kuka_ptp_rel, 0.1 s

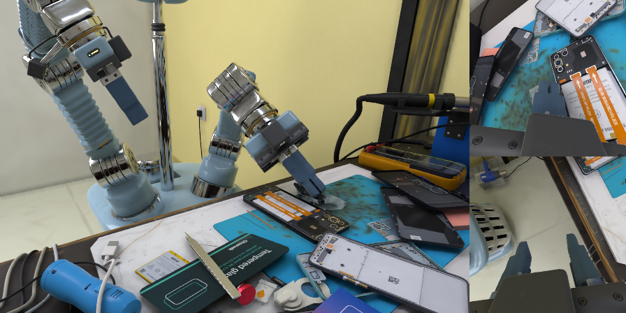R joints 22 11 30 59 0 98 -71, 491 -269 898, 22 44 -87, 95 -28 10, 50. L joints -40 55 -2 42 -59 63 13, 722 -73 802, 80 16 -58, -27 -76 -59, 2. Torso joints 203. Camera 1040 -453 1031, -76 54 -35, 57 82 2

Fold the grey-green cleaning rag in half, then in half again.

L: PTP_REL {A1 1.44, A2 -0.98, A3 1.58, A4 -1.03, A5 2.25, A6 -0.23, A7 -0.52}
L: GRIP(0.3)
